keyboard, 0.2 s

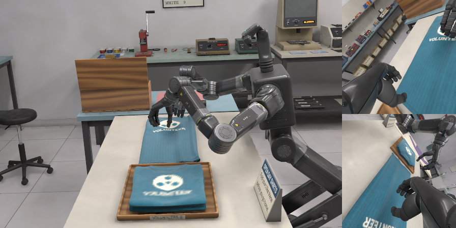R 25 658 2100, -23 97 1, -10 -1 -99, 40, tips 15 19 124, 21 75 125, 4 75 125, -13 75 122, -28 77 109. L -63 620 1833, 0 100 0, 85 0 -52, 40, tips 15 -19 124, 21 -74 125, 4 -75 125, -13 -75 121, -28 -77 109. Base. Camera 783, -1 30 95, 100 4 0

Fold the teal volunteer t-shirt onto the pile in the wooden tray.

R> d22 r6 s10 q2 l6
